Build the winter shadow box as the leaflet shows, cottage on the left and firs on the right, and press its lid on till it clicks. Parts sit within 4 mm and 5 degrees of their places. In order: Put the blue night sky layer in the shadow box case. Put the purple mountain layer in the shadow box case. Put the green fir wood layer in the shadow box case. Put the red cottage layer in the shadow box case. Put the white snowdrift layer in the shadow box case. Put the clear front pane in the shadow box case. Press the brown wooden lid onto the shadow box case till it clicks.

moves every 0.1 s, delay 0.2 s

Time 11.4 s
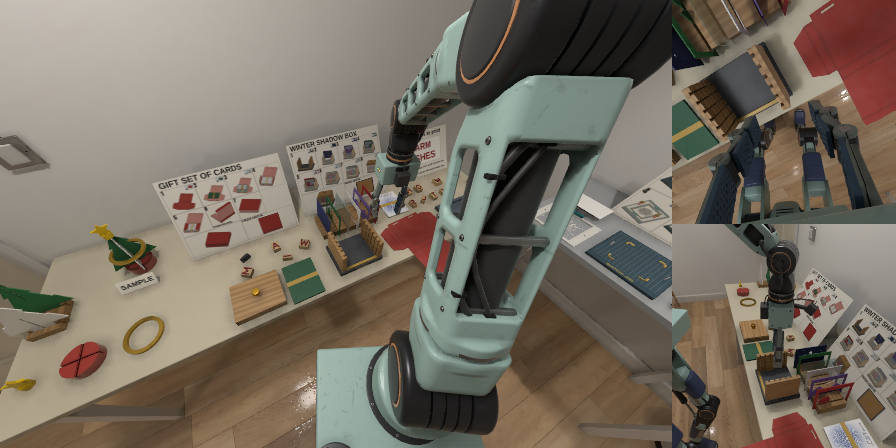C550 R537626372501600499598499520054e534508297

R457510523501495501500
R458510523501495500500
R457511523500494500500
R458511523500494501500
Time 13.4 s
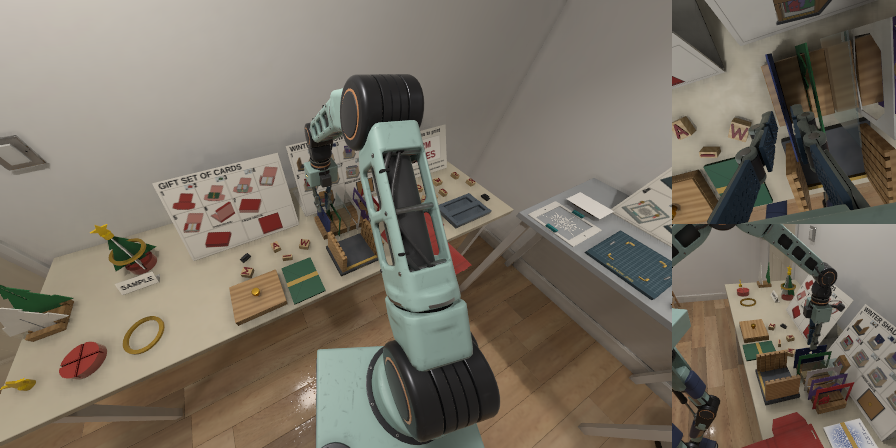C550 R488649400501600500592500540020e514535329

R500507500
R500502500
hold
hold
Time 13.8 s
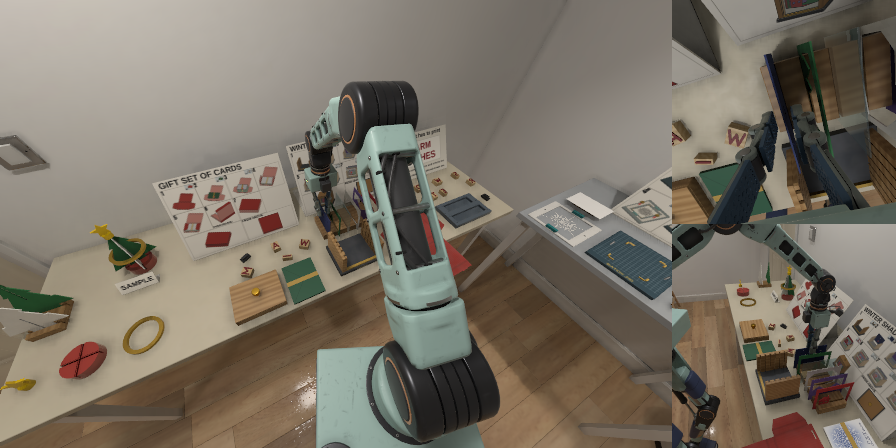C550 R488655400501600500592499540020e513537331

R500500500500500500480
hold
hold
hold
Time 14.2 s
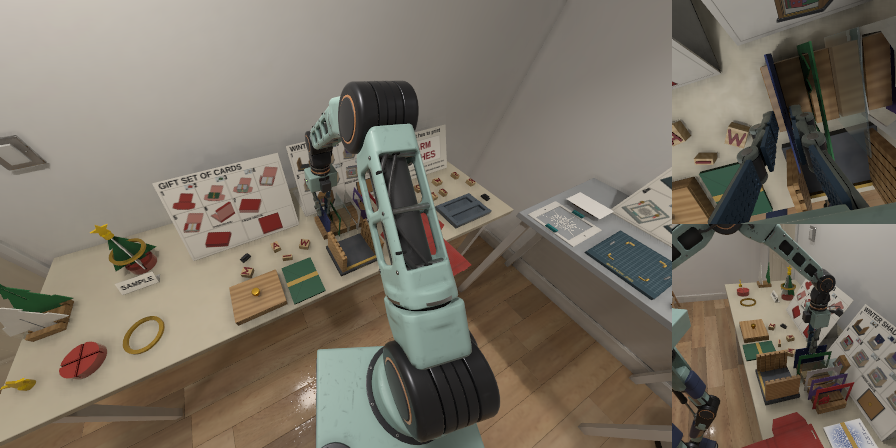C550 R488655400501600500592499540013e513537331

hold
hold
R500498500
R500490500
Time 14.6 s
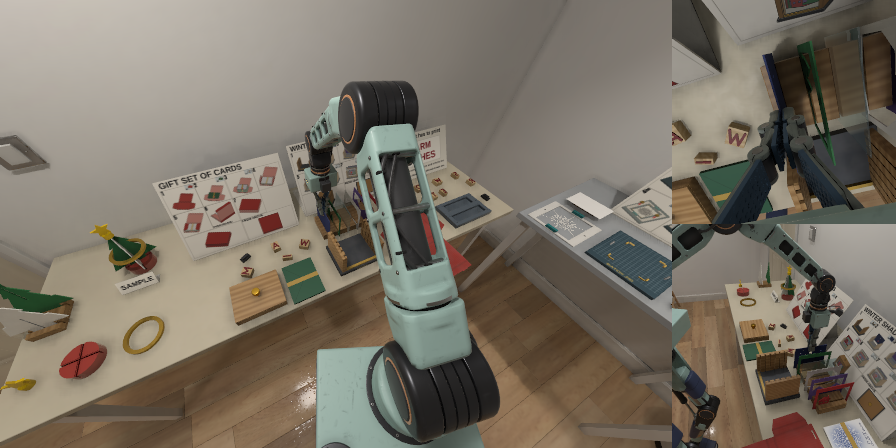C550 R488655400501600500592500540001e513537331

R500480500
R500467500
R501457500
R502453498500504500500
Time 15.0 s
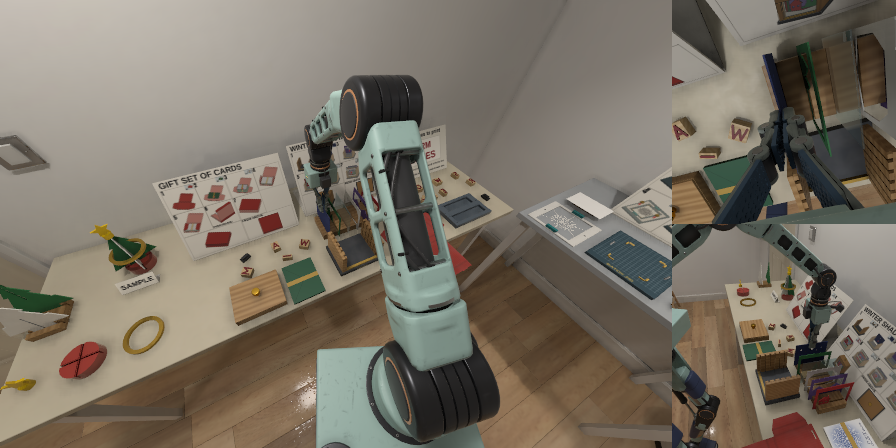C550 R488649400500600500592500540001e514535329

R505452496500509500500
R510459492500518500500
R514470488501526499500
R516483487501529499500
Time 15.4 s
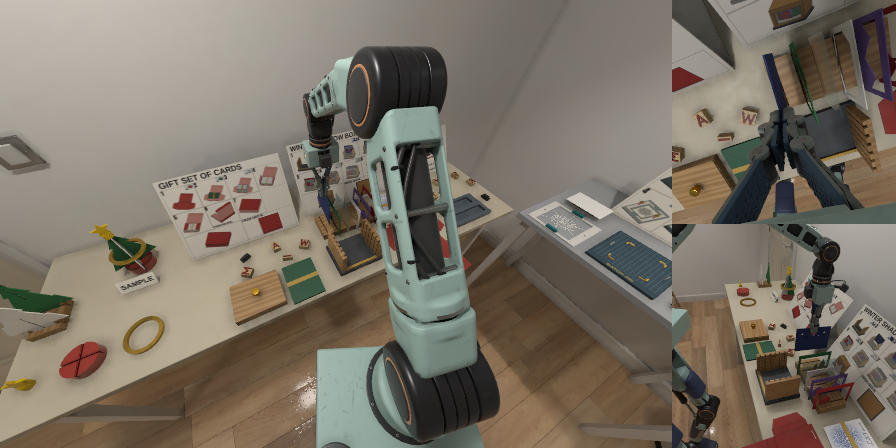C550 R490628399500600501595499530001e516526322

R516493487501530499500
R516500487501530499500
R516501486501531499500
R516500486501530500500
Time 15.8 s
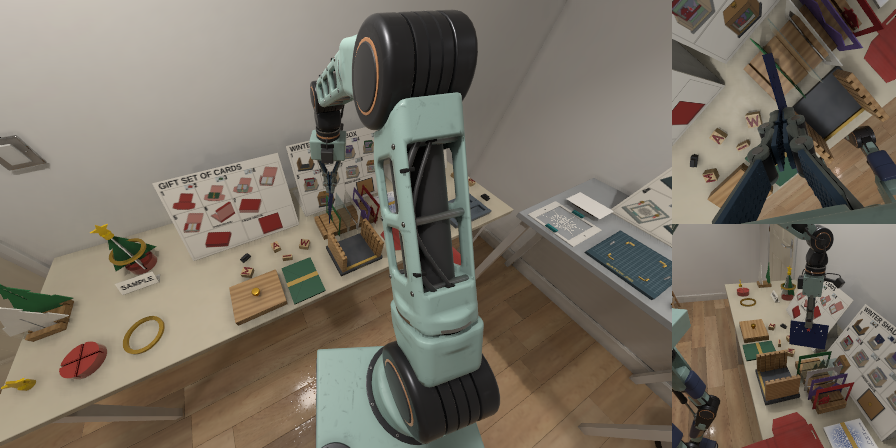C550 R497622393502600503599498485001e516519313

R517500486501530500500
R517501487501530499500
R516501487500530499500
R516501487501529499500
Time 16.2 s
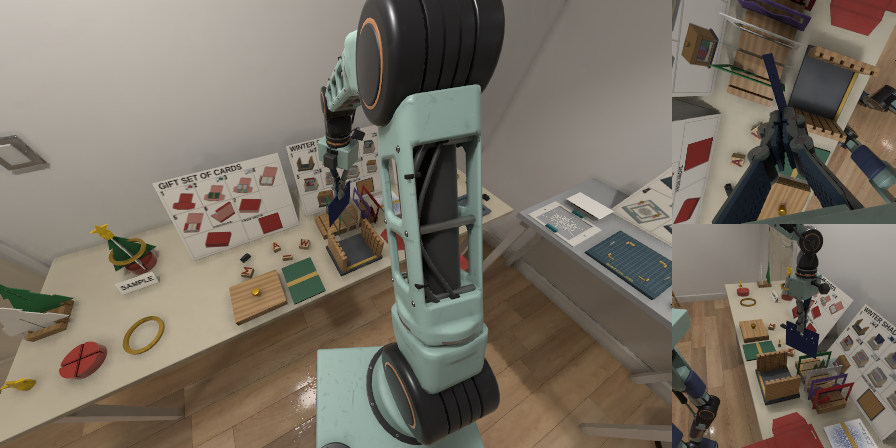C550 R504622386504600504582499442001e516514307

R515501488501527499500
R511500491500521499500
R507500494500514499500
R504501497500507499500
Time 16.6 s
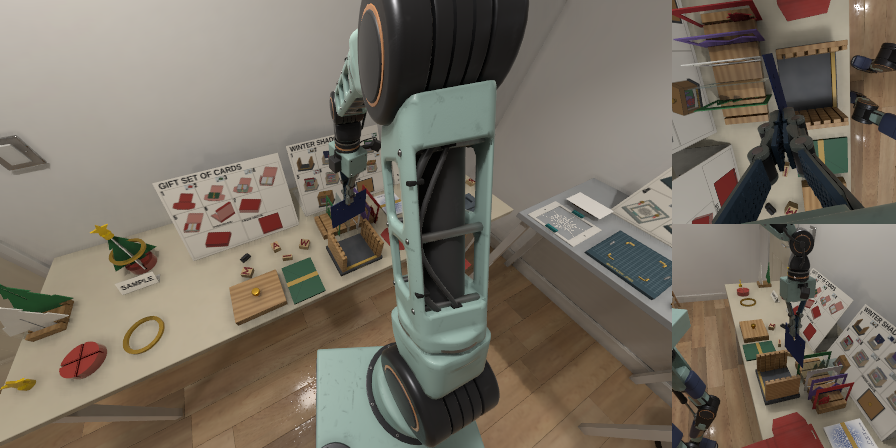C550 R510622382506600503554500416001e516512302

R501500499
R500500500500500500500
hold
hold
R498505500
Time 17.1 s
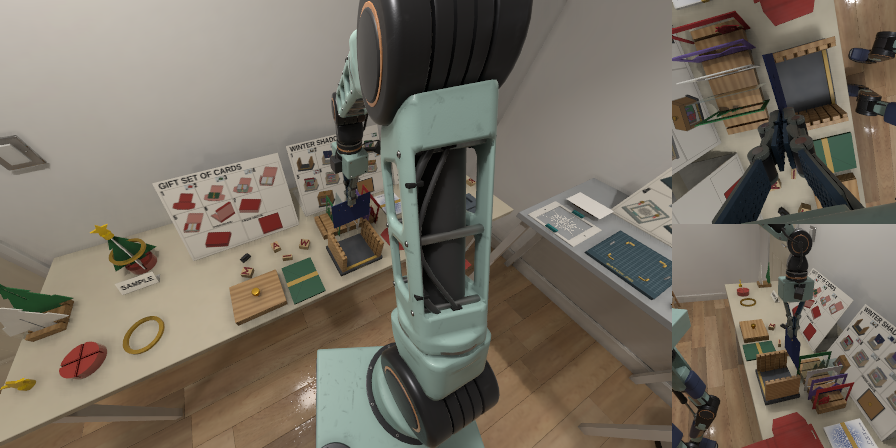C550 R512622380507600503542499409001e516511301

R496510501
R496514500
R497516499501500501500
R497515498
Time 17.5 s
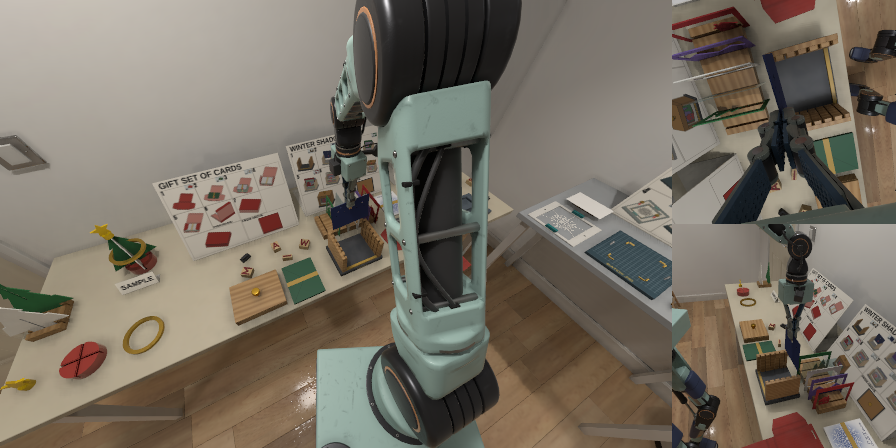C550 R511625380507600503542499409001e515512302

R497512498
R497510499
R499510500
R502513501499500502500
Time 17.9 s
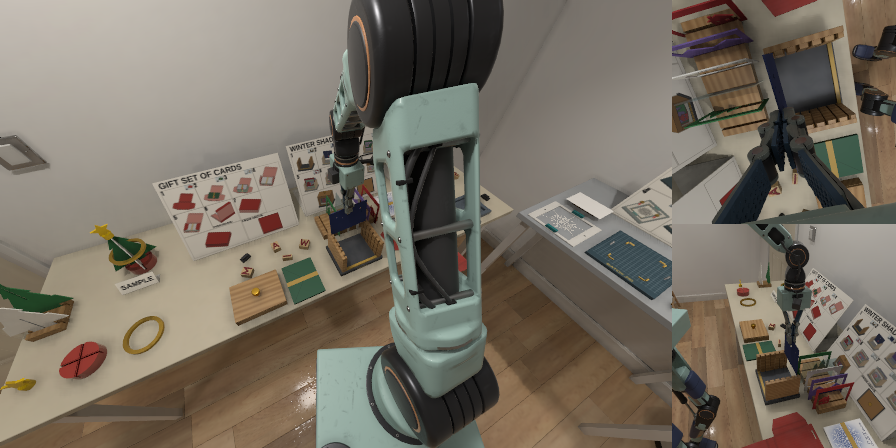C550 R510631379506600503542500409001e514513304

R504519502498500504500
R504526502498500504500
R503530502498500504500
R502528501
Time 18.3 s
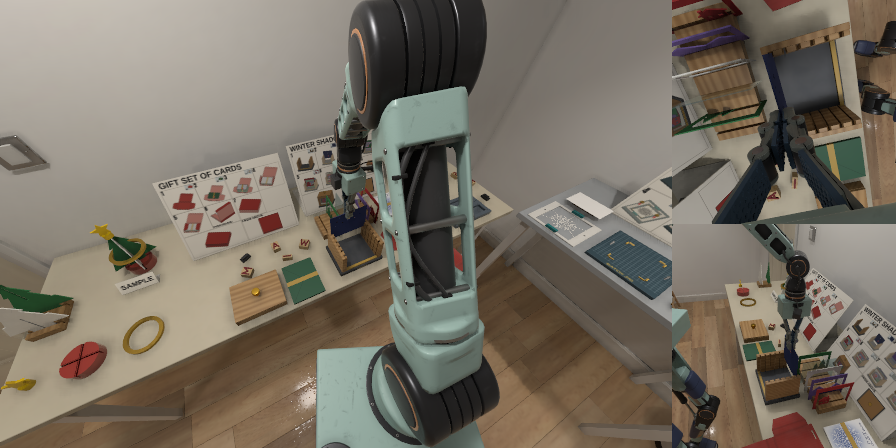C550 R511639380503600501542500409001e514515308

R501524501
R500518500
R500512500
R501506500
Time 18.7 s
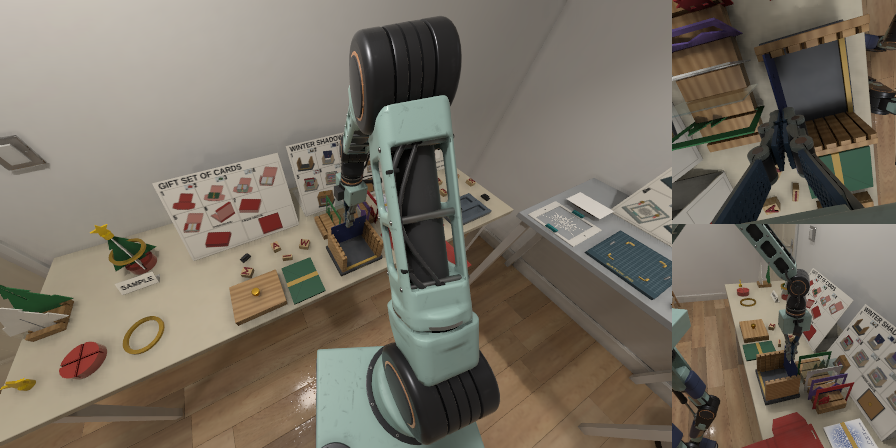C550 R512650380500600500542500409001e515521315

hold
R500500500
hold
R500500500500500500514
hold
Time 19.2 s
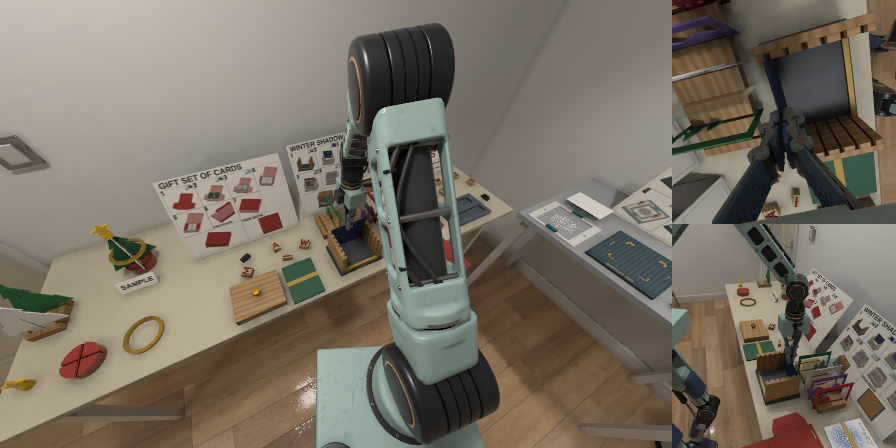C550 R512653380500600500542500409001e515522317

R500499500
R500491500500500500497
R500482501500499500500
R502475505500493500500
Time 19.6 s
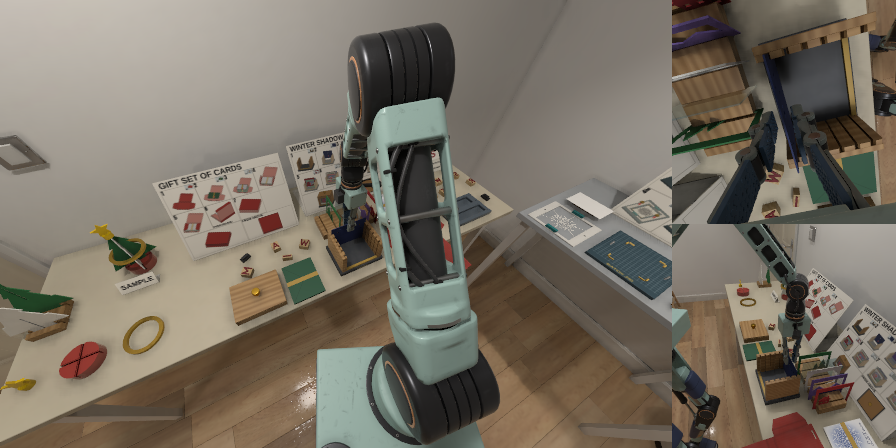C550 R512652380500600500542500409020e515522317

R505475511500486500500
R507485518500479500500
R509497523500473500500
R510503524500471500500
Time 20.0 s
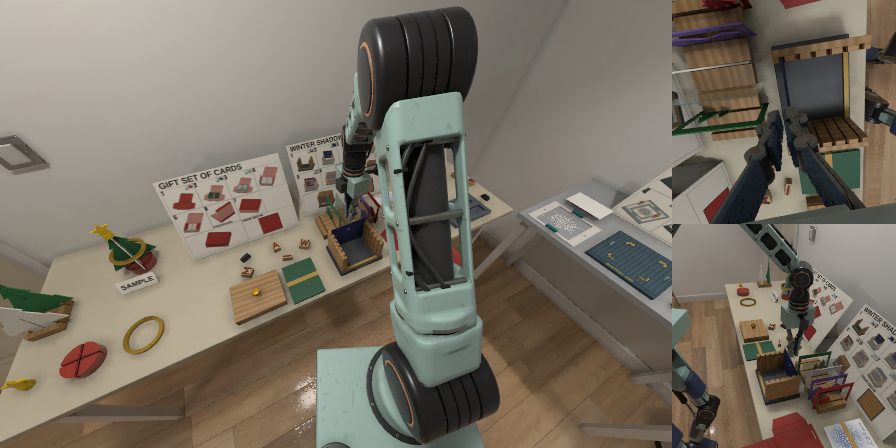C550 R513642384500600501556500417006e517519314

R510503524500471500500
R509503524500471500500
R509503524500471500500
R510503524501471500500
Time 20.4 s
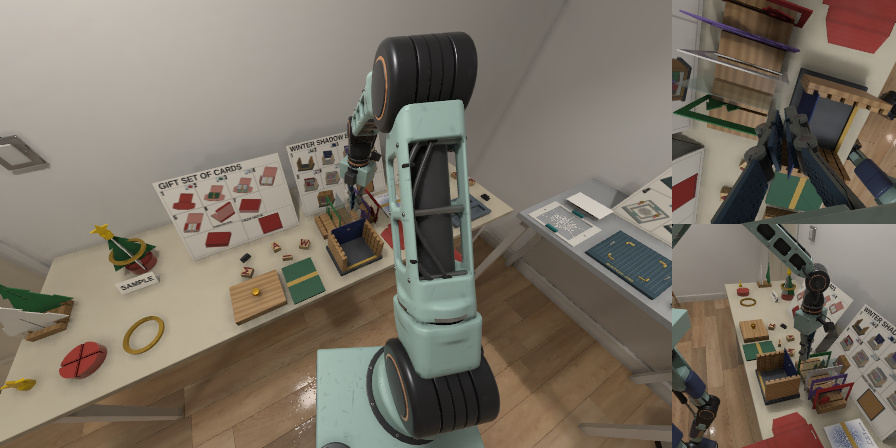C550 R517643394500600500586500449006e522524320

R510503525501470500500
R509503524500470500500
R509503524501471500500
R509502523501472501500
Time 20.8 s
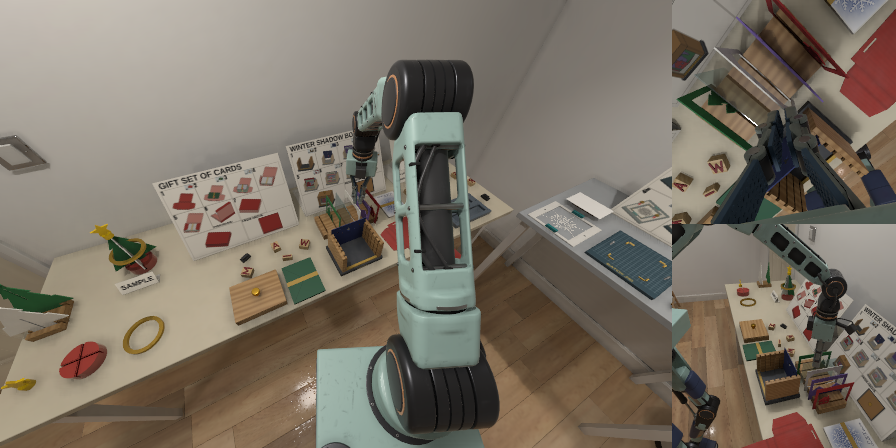C550 R521644404500600500599499486006e527531328

R509502521500475501500
R507502516501481500500
R504502511501487500500
R502500505501493500500
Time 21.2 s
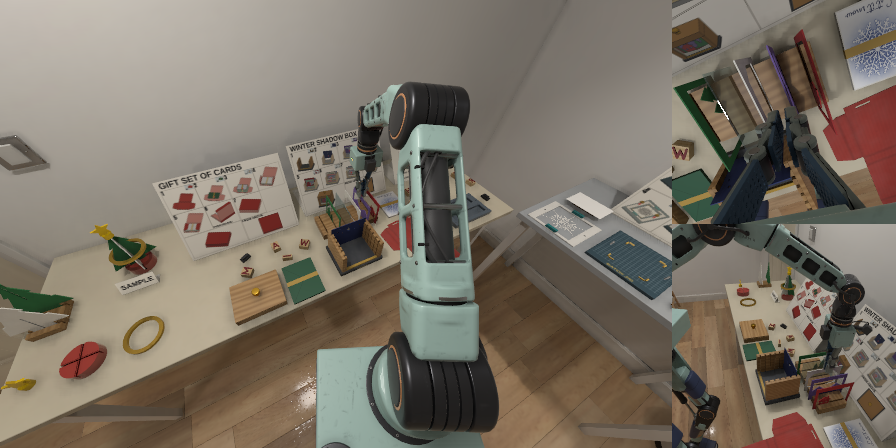C550 R525645414500600499596500528006e533539334

hold
hold
R499500500500500500500
hold
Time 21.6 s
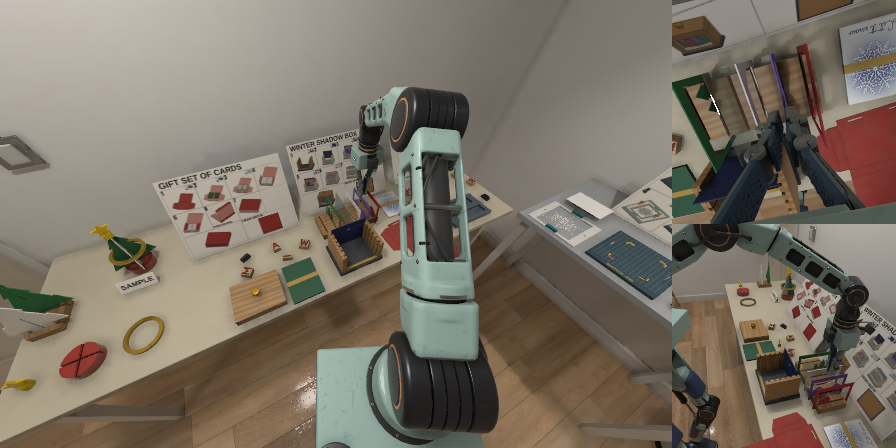C550 R527645416500600500592500540006e534541336

hold
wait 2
R501506500500500500514
R502513500
R502517500
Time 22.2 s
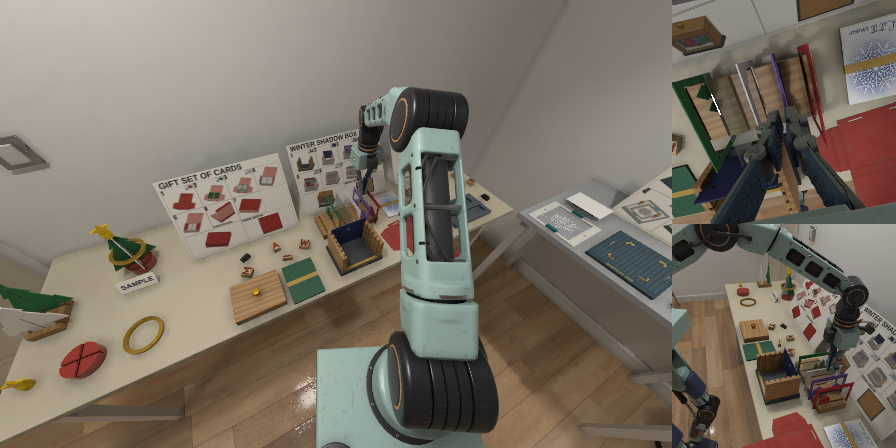C550 R526645416500600500592500540006e534541336

R500517500
R499515500500500499500
R499513499
R500508499
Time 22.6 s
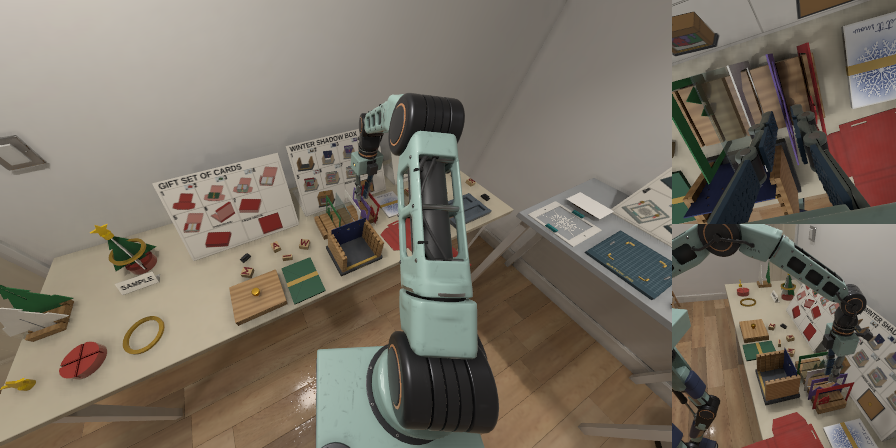C550 R527652417500600500592500540020e534544337

hold
hold
hold
R500500500500500500480
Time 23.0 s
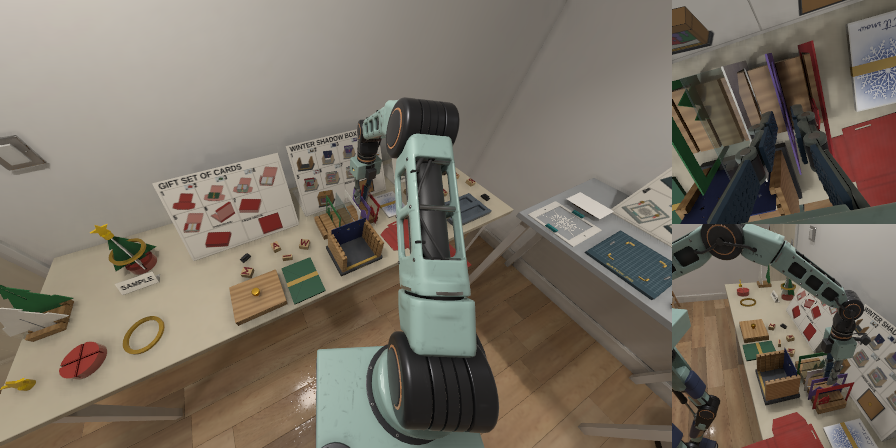C550 R527656416501600500592499540020e533546338

hold
hold
hold
hold
hold
